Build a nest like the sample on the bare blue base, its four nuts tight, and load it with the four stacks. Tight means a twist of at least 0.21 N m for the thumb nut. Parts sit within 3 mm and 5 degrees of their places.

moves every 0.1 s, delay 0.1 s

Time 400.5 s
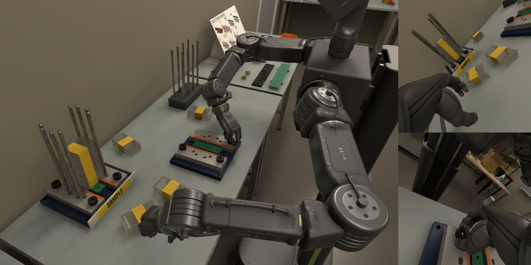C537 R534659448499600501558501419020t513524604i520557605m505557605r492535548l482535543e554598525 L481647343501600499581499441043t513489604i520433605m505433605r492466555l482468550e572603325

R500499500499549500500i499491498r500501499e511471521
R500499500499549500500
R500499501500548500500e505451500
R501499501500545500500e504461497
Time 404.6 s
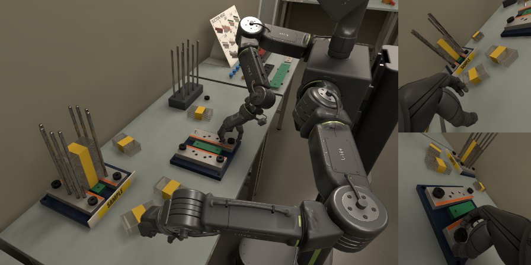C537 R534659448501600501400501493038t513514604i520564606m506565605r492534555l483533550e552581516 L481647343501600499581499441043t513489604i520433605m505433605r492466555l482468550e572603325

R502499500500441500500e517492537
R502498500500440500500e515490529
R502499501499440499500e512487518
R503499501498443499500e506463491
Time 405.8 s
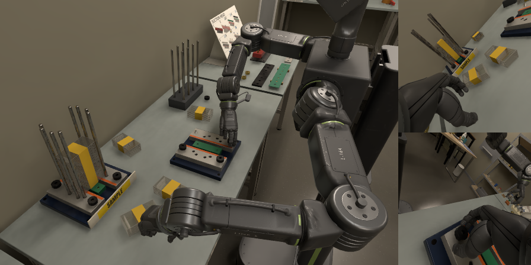C537 R534659448499600501509501400038t513514604i520565606m506565605r492534556l483533550e559591535 L481647343501600499581499441043t513489604i520433605m505433605r492466555l482468550e572604325

R502500500499441500500e484522466
R501499500499440500500e481507457
R501499499500443500500e481499452
R501499499501452500500e484490455
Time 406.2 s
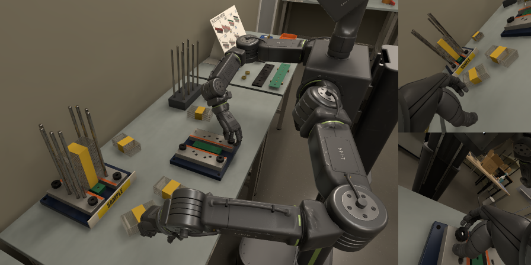C537 R534659448499600499571500430038t513514604i520565606m506565605r492534556l483533550e555600526 L481647343501600499581499441043t513489604i520433605m505433605r492466555l482468550e572603325

R501499500501465500500e488481464 Le499500500
R501500501501480501500e493482477
R501500501501491501500
hold
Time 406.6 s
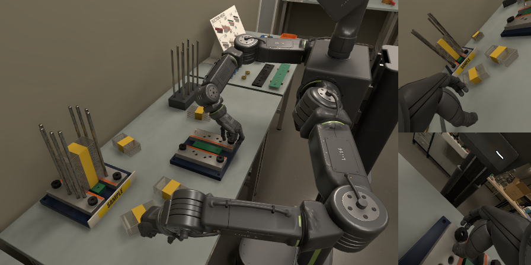C537 R534659448500600499593500462038t513514604i520565606m506565605r492534556l483533550e550596514 L481647343501600499581499441043t513489604i520433605m505433605r492466555l482468550e572603325

hold
hold
Rt500501500i500498500m499499500
Rt500505500i500494500m499495500
hold
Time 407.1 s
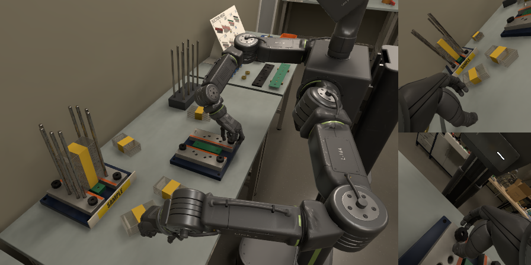C537 R534658448500600500593500464037t513514604i520564606m505564605r492534556l483533550e550595513 L481647343501600499581499441043t513489604i520433605m505433605r492466555l482468550e572603325

Rt500504500i500494500m500495500
Rt500504500i500494500m500495500
Ri500494500m500495500
Rt500503500i500499500m500495500
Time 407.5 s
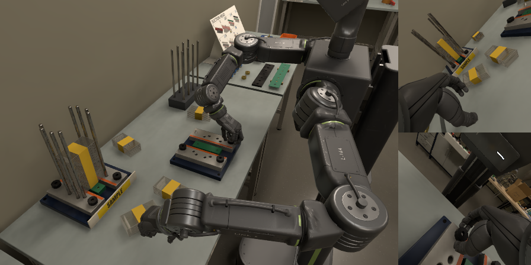C537 R534658448500600500593500464025t513520604i520557606m505558605r492534556l483533550e550595513 L481647343501600499581499441043t513489604i520433605m505433605r492466555l482468550e572603325

Rt500504500m500501500
Rt500501500i499496499m500499499
Rt501508498i499491498m500495498r500500499l500500499
Rt501515496i498488497m500490497r500500497l500500498
Rt502519494i498487496m500488496
Rl500500498
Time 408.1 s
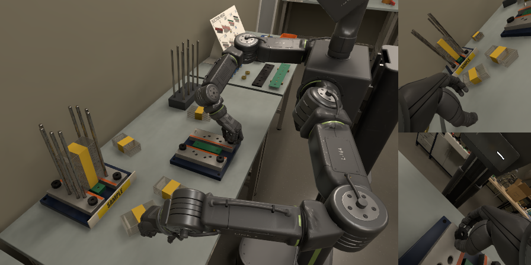C537 R534659448500600500593500464021t513522604i520555606m505556605r492534554l482533549e550595513 L481647343501600499581499441043t513489604i520433605m505433605r492466555l482468550e572603325

Rt502519494i498487496r500500498l500500498
Rr500500498
Rr500500498l500500498
Rr500500498
hold
Rr500500498l500501498
R501499501500504500500
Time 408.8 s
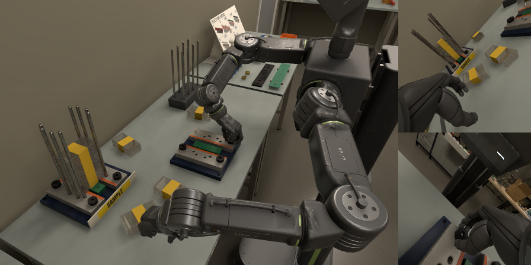C537 R534659448500600500593500464020t513523604i521555606m505556605r492534550l482533545e550595513 L481647343501600499581499441043t513489604i520433605m505433605r492466555l482468550e572603325

R501499501500509500500e503508509
R501499501500518500500r499501499l500501499e505514517 Le499500500
R501499501500525500500
R501499501500530500500
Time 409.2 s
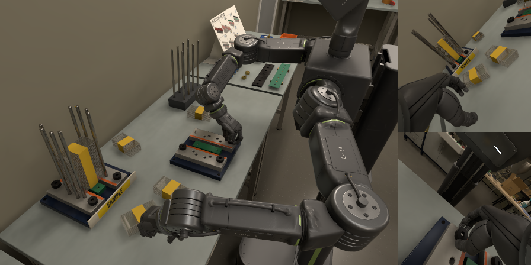C537 R534659448500600500588500452020t512523604i521555606m505556605r492534548l482535544e551597516 L481647343501600499581499441043t513489604i520433605m505433605r492466555l482468550e572602325

R500499501499532500500
R500500501499533501500t504519494r500501499
R500500501499533501500
R500500501500529500500
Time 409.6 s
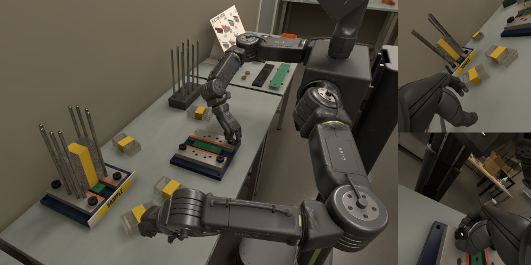C537 R534659448499600500564501423020t512523604i521555606m505556605r491535548l482535543e554598525 L481647343501600499581499441043t513489604i520433605m505433605r492466555l482468550e572603325

R500499501500524500500
R500499501500516500500
hold
hold
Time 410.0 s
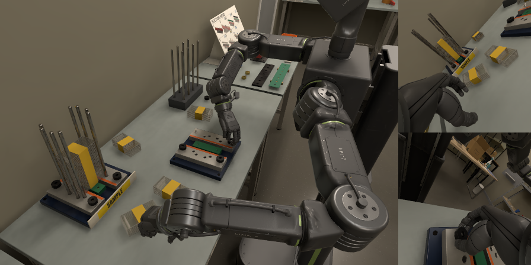C537 R534659448499600500542501409020t512523604i521555606m505556605r491535547l482535543e556596530 L481647343501600499581499441043t513489604i520433605m505433605r492466555l482468550e572603325

hold
R500500501500505500500
R500500501500510500500
R500500501500517500500
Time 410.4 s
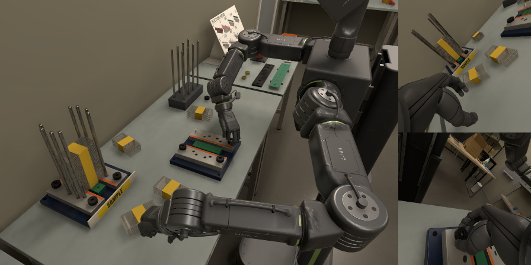C537 R534659448500600500538500408020t512523604i521555606m505556605r491535547l482535543e557596531 L481647343501600499581499441043t513489604i520433605m505433605r492466555l482468550e572603325

R500500501500521500500
R500500501500521500500
R500500501500517501500
hold
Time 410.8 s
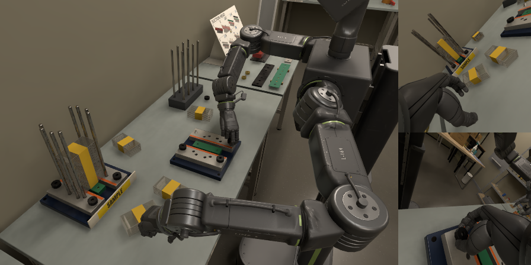C537 R534659448500600501516501401020t511523604i521555606m506556605r491535547l482535543e558593534 L481647343501600499581499441043t513489604i520433605m505433605r492466555l482468550e572603325

R500500501500505501500t506519494m499489496r500501500
hold
R500500501500501500500
hold
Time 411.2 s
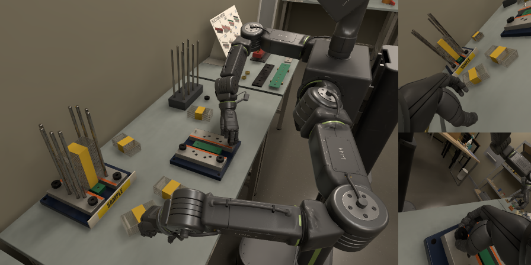C537 R534659448499600500510500401020t512523604i521555606m505556605r492536547l482535543e559591534 L481647343501600499581499441043t513489604i520433605m505433605r492466555l482468550e572603325

hold
R500500501500505500500
R500500501500510500500e500487499
R500500501500517500500e501476497 Le500501501
R500500502500521501500t507520493e501474496
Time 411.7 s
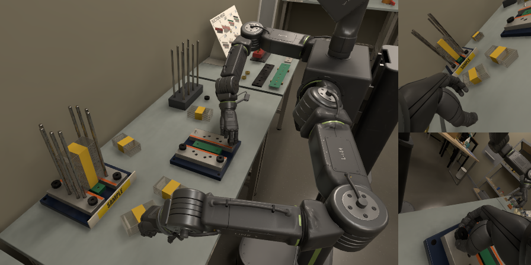C537 R534659448500600500506500400020t512523604i521555606m505556605r492536547l482535543e559589534 L481647343501600499581499441043t513489604i520433605m505433605r492466555l482468550e572603325

R500500502500521501500e502481498
R500499501500517500500e502490500
R500499501500511500500e501496501
Re500498500 L501499501
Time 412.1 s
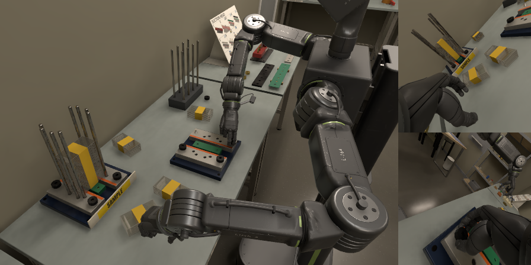C537 R534659448500600500484500401020t511522604i521554606m505556605r492536547l482535543e559583534 L481647343501600499581499441043t513489604i520433605m505433605r492466555l482468550e572604325

hold
hold
hold
hold
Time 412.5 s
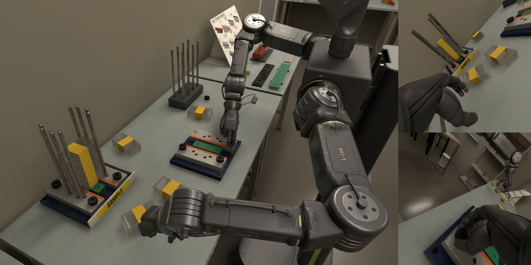C537 R534659448500600500479500402019t514523604i521554606m505556606r492536547l482535543e559582534 L481647343501600499581499441043t513489604i520433605m505433605r492466555l482468550e572604325

Rt505524491i497487495m499487494
Rt506531486i496482493m499483492
Rt506532485m500482491
Rm500482492
Rt505532485
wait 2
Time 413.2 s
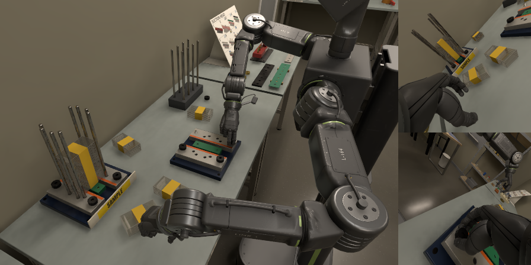C537 R535659448500600500479500402018t515523604i521553605m505556605r492536547l482535543e559582534 L481647343501600499581499441043t513489604i520433605m505433605r492466555l482468550e572604325

R498500502500508500500e500500500
R498500502500514500500e501503503
R498500502500519500500e501506504
R498499502500520501500e501508504
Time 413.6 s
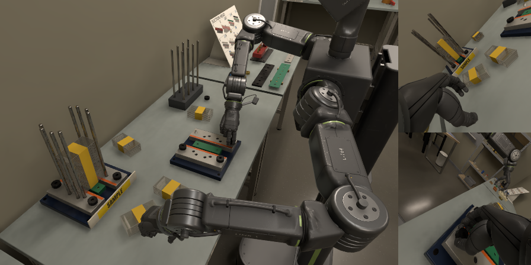C537 R535659448500600500473500404018t514524604i521553605m504556605r492536547l482535543e559583535 L482647343501600499581499441043t513489604i520433605m505433605r492466555l482468550e572604325

R498499502500515501500
hold
hold
hold
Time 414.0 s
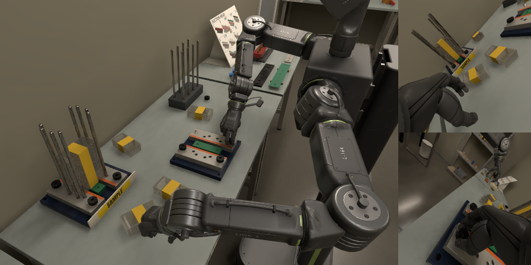C537 R535659447500600500457500410018t512523604i521552605m504556606r492536547l482535543e560585536 L482647343500600499581499441043t513489604i520433605m505433605r492466555l482468550e572603325

hold
R497499502501507500500
R497499502501511500500
R497499503500515500500
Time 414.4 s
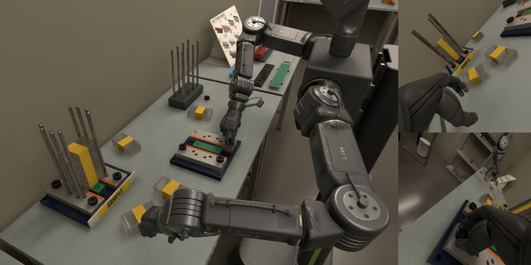C537 R535658447500600500454500411018t512523604i521553605m504556606r492536547l482535543e560585536 L482647343500600499581499441043t513489604i520433605m505433605r492466555l482468550e572603325

R498500502500515501500
R498499502500511501500
hold
hold
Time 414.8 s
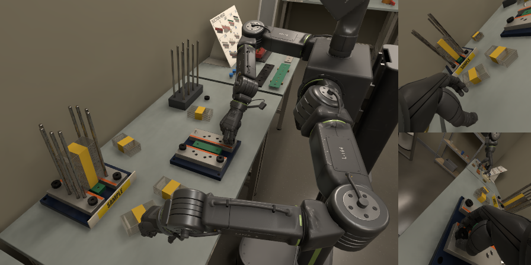C537 R535658448500600500442500418018t511523604i521553605m504555605r492536547l482535543e560589537 L482647343501600499581499441043t513489604i520433605m505433605r492466555l482468550e572603325

hold
hold
R498500502501509500500
R498500502501515500500
R498500502500515500500
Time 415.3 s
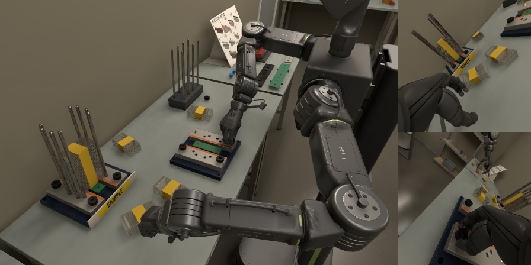C537 R535659448500600500440500420018t511523604i521553605m504555605r492536547l482535543e560590537 L481647343501600499581499441043t513489604i520433605m505433605r492466555l482468550e572603325

hold
hold
hold
Rt512533485m500482491
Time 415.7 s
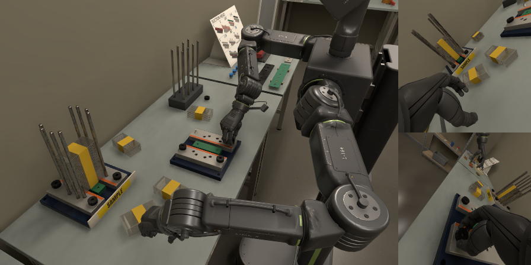C537 R535659448500600500431500428018t509523604i521553605m504555605r492536547l482535543e560593537 L482647343500600499581499441043t513489604i520433605m505433605r492466555l482468550e572603325

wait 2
R498499502501508501500
R498499502501514501500
R498499502501513501500t513533484i496482493
hold
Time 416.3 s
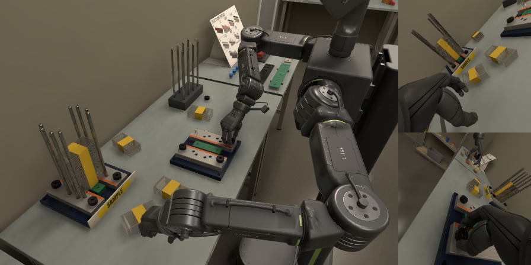C537 R534658448500600500425500434018t509523604i521553605m504555605r492536547l482535543e560594536 L481647343501600499581499441043t513489604i520433605m505433605r492466555l482468550e572603325

R499499502500504500500
hold
hold
Rt514534483i495482492
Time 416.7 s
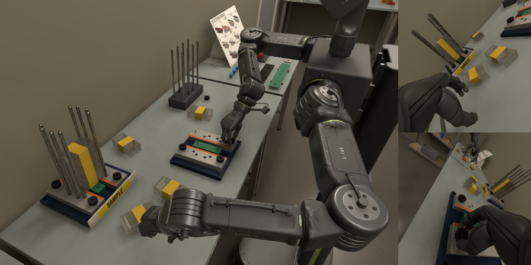C537 R534658448500600500423500437018t509523604i522552605m505555605r492536547l482535543e559595536 L481647343501600499581499441043t513489604i520433605m505433605r492466555l482468550e572603325

hold
hold
R499499503501507501500t515534483e497499495
R499499503501512501500
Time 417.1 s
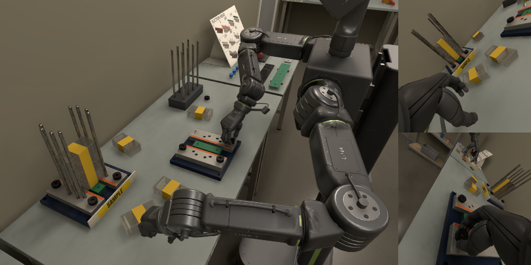C537 R534658447500600500422500437019t509523604i520553606m504555605r492536547l482535543e559596536 L481647343501600499581499441043t513489604i520433605m505433605r492466555l482468550e572603325

R499499503501512500500
hold
hold
hold
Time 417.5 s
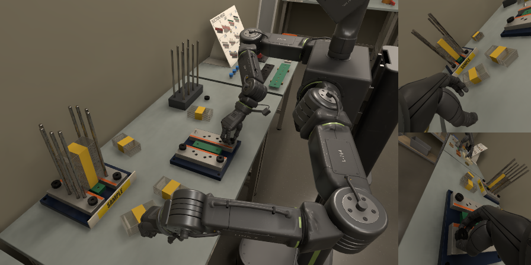C537 R534658447500600500417501445019t510523604i520553606m504555605r492536547l482535543e559596535 L481647343501600499581499441043t513489604i520433605m505433605r492466555l482468550e572604325

Rt516534483
hold
hold
R499500503500506501500
R499500504501510501500t497529486i498483493m500483492
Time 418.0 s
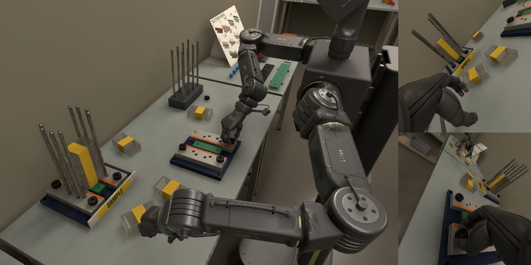C537 R534658447501600500417501445015t521526603i520553605m504555605r492536547l482535543e558596534 L481647343501600499581499441043t513489604i520433605m505433605r492466555l482468550e572604325

R501499507500510500500t491505498
Rt491503501i498484494m500485494
Rm500485493
Rt492504499i498482493
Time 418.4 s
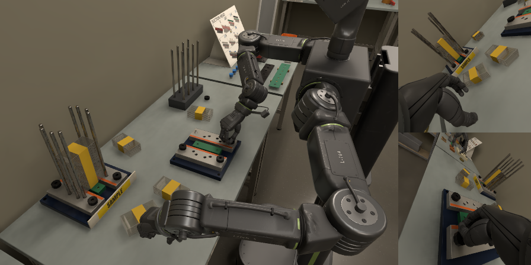C537 R533659447500600500412500453000t525549593i519549604m504549604r492536547l482535543e558598533 L481647343501600499581499441043t513489604i520433605m505433605r492466555l482468550e573604325

hold
R506500504501500500500
R506500503t490505498
hold
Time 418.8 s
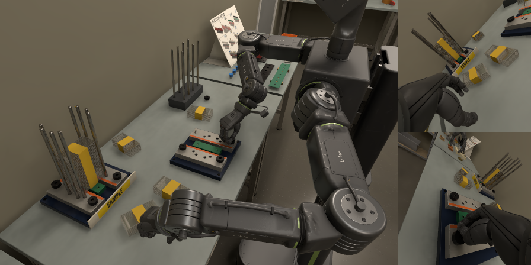C537 R533658448500600500411500454000t528549594i522549605m506549604r492536547l482535543e558597534 L481648343501600499581499441043t513489604i520433605m505433605r492466555l482468550e573604325

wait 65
Rt492505497
Rt491500501i496488495m498491495r500500501l500500501
Rt488483507i497501499m499503499l500500502
Rt485468510i498514500m500514501r500497505l501498505
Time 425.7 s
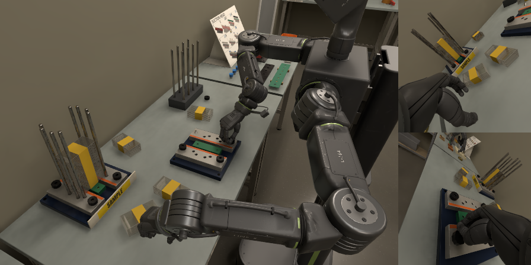C537 R533658448500600500411500454000t528548595i522549605m506549604r492536548l482535543e558597533 L481647343501600499581499441043t513489604i520433605m505433605r492466555l482468550e573604325

Rt491465510i499513500m500516501r500498506l500499503
Rt488458509i500515500m500514501l500499502
Rt485456506i500507500m500506500r500500503l500500501
Rt485457503m500501500
